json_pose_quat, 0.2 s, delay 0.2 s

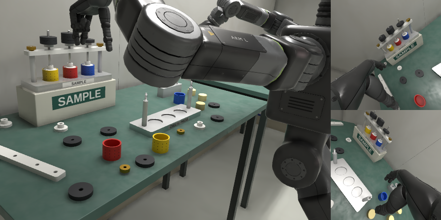R 467 -114 1112, 0 0 -100, 95 32 0, 80, tips 15 -1 125, 24 94 126, 6 94 125, -10 40 66, -21 39 60. L 471 389 1171, 0 0 -100, -100 0 0, 96, tips 15 12 123, 23 -106 124, 6 -106 125, -10 -40 66, -22 -39 60. Base. Camera -121 855 1272, 55 -76 -35, -78 -61 9
{"right": {"position": [0.467, -0.114, 1.112], "rotation": [0.001, -0.582, -0.814, 0.001], "gripper": 0.080, "thumb": [0.015, -0.001, 0.125], "index": [0.024, 0.094, 0.126], "middle": [0.006, 0.094, 0.125], "ring": [-0.010, 0.040, 0.066], "little": [-0.021, 0.039, 0.060]}, "left": {"position": [0.471, 0.389, 1.171], "rotation": [0.001, 0.707, -0.707, 0.000], "gripper": 0.096, "thumb": [0.015, 0.012, 0.123], "index": [0.023, -0.106, 0.124], "middle": [0.006, -0.106, 0.125], "ring": [-0.010, -0.040, 0.066], "little": [-0.022, -0.039, 0.060]}, "base": [0.000, 0.000, 0.000]}

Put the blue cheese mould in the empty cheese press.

{"right": {"position": [0.527, -0.171, 1.074], "rotation": [0.003, -0.489, -0.872, -0.001], "thumb": [0.015, -0.001, 0.124], "index": [0.024, 0.094, 0.125], "ring": [-0.010, 0.040, 0.065]}, "left": {"rotation": [0.000, 0.707, -0.707, 0.000], "little": [-0.021, -0.039, 0.060]}}
